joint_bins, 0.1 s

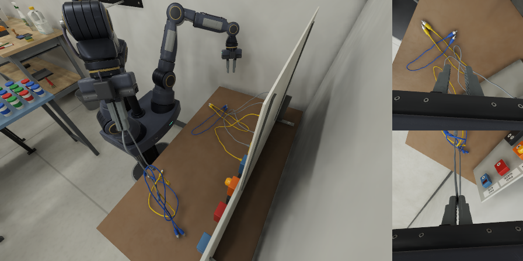R joints -67 40 -120 59 21 99 12, 421 -323 1338, 27 -31 -91, 76 65 0, 4. L joints 80 12 49 87 -9 74 -88, 379 464 1057, 17 -25 -95, 83 55 0, 25. Torso joints 513. Base. Camera 753 -469 1652, -39 53 -76, 85 53 -6

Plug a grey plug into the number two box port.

128 128 128 128 128 128 128 0 128 128 128 128 128 128 128 57 128 128 128 128
